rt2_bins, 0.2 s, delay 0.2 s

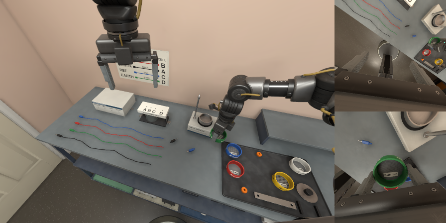R 505 -307 164, 0 0 -100, 68 -74 0, 81. L 454 59 529, 0 0 -100, 0 -100 0, 110. Base. Camera 131 -7 742, 69 -6 -72, -9 -100 0

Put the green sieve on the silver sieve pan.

0 160 132 126 128 128 128 85 128 128 128 128 128 128 0 128 128 128
